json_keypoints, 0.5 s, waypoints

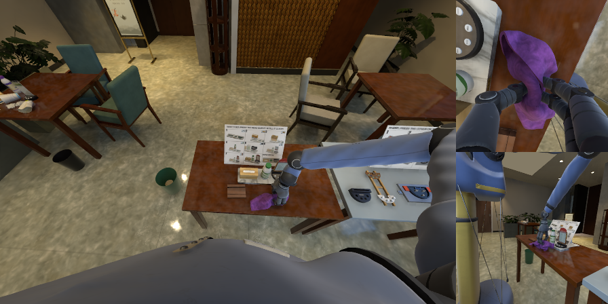R 492 -265 820, 0 0 -100, -97 -25 0, 16, tips 0 -16 177, 15 23 177, -15 21 176. Base. Camera 131 -2 1741, 59 5 -80, 8 -100 0
{"arm": {"points": [492.2, -264.8, 939.8, 509.9, -260.2, 819.9, 475.1, -269.2, 819.8], "thumb": [0.0, -16.4, 176.8], "index": [15.2, 22.8, 176.9], "middle": [-15.2, 21.4, 176.3]}, "base": [0.0, 0.0, 0.000]}

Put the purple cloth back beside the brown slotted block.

{"arm": {"points": [486.0, -225.7, 1020.7, 496.3, -223.3, 900.7, 475.9, -228.5, 900.7], "thumb": [0.0, 0.4, 170.0], "index": [15.2, 7.7, 171.9], "middle": [-15.2, 7.9, 172.2]}}
